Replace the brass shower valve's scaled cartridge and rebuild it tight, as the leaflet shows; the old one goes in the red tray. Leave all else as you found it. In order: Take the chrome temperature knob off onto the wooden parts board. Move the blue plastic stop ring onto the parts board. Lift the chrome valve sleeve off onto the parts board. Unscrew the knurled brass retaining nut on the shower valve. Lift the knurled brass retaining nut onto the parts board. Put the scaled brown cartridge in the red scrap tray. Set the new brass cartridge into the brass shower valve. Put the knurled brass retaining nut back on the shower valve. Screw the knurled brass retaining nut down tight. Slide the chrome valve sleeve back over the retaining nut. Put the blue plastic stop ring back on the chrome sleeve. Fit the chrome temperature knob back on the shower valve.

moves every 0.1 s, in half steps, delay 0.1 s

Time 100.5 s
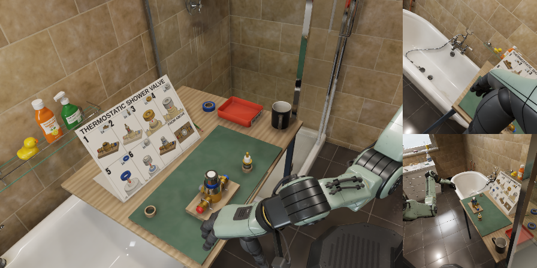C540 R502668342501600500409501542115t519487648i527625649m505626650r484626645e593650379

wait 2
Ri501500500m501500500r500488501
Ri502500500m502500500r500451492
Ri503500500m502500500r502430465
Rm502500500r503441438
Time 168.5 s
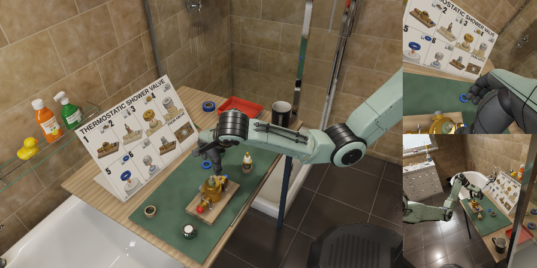C540 R491677421500600499468501595061t520516649i530596650m508596650r487549579e584653410

R497558468500528500500
R498556485498524499500
R497544495498518501500
R500528500
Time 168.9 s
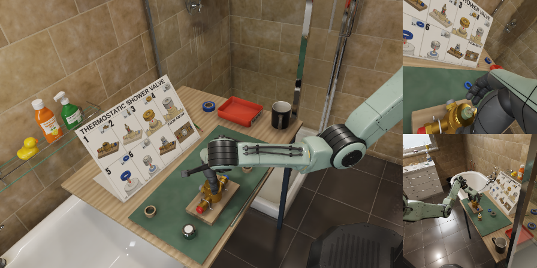C540 R491689415500600499488501599061t520516649i530596650m508596650r487549579e581649405

R500514500500502500500
R500506500
hold
hold
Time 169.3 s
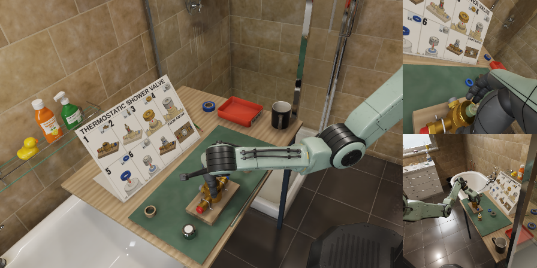C540 R491692415500600499490501600061t520516649i530596650m508596650r487549579e580649404

hold
Rt500503500i500497500m500496500
R500498500t500505500i500495500m500494500
Ri500495500
Rt500504500i500495500m500494500
Rt500504500i500494500m500494500
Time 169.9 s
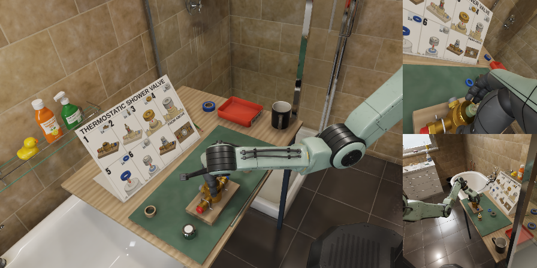C540 R490692415500600499490501600052t520520649i530592650m508591650r487549579e580649404

Rt500504500i500494500m500494500
Rt499504500i500494500m500499500
Rt499500499i500499499m500498499
Rt501514497i500493498m500492497r500500499
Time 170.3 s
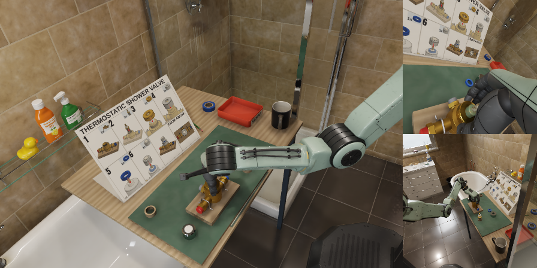C540 R490692415500600499490501600044t520523649i531586651m508587651r487549579e580649405

R500500500500496500500t502527493i499487497m499486495r500500496
R500498500500494500500t503537489i498481495m499481493
R500498500500492500500r500500496
R500498500500492500500r500500497
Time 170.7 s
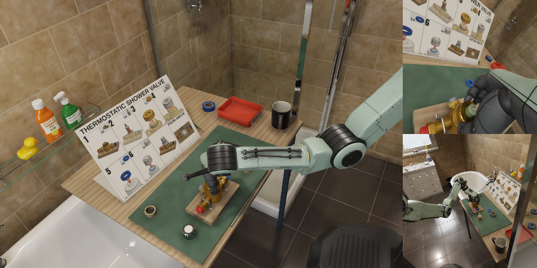C540 R490692415500600499487501599040t520526648i531585650m508585650r487549576e581650405

R500498500500492500500m500482494r500500497
R500498500500492500500r500501497
R500500500500500500500
Rt500535489i498481495r500501497
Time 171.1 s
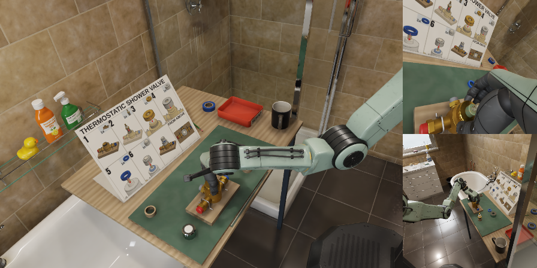C540 R491692415500600499482501598040t522526648i531585650m508585650r487549572e582651405

hold
Rr500501497
hold
hold
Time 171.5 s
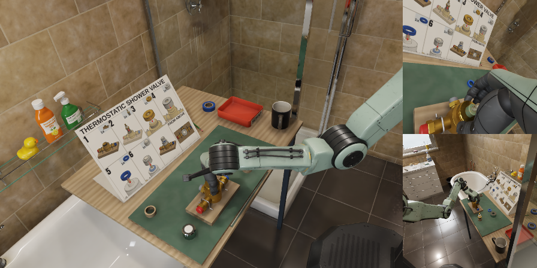C540 R491692415500600499484501599040t522526648i531585650m508585650r487550569e582650405

R500500500500496500500t499535489r499501499
R500500500500492500500
R500500500500490500500
R500500500500488500500
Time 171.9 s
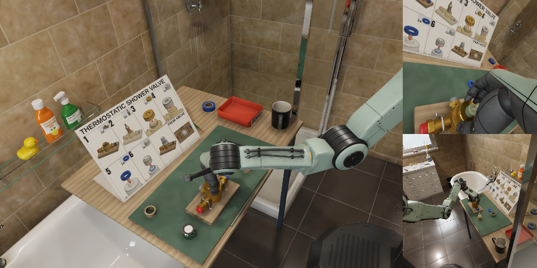C540 R491692415500600499481501598040t522526648i531585650m508585650r486551567e583651405

hold
hold
R500500500500492500500
R500500500500488500500t497535489
